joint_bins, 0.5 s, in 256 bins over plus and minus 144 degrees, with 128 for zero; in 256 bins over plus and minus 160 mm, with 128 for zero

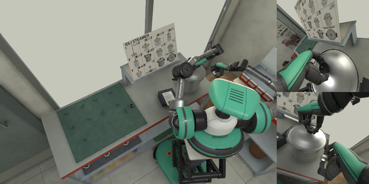R joints 78 70 -56 127 82 -68 42, 453 -147 206, -9 24 -97, 94 34 0, 8, tips 18 30 107, 18 62 108, 6 45 63, -10 43 56, -22 42 51. L joints 124 -5 -109 63 101 -115 144, 517 -7 230, 1 0 -100, -8 -100 0, 35, tips 16 -23 124, 23 -72 125, 6 -72 125, -10 -40 64, -21 -39 58. Torso joints 231. Base. Camera -326 471 1252, 54 -4 -84, -7 -100 0

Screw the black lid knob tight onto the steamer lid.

128 128 128 128 128 128 128 0 128 128 128 128 128 128 128 128 128 128 128 128 128 128 128 132 144 130 156 113 150 96 47 128 120 124 128 133 127 128 133 127 128 128 125 128 128 126 127 128 128 128
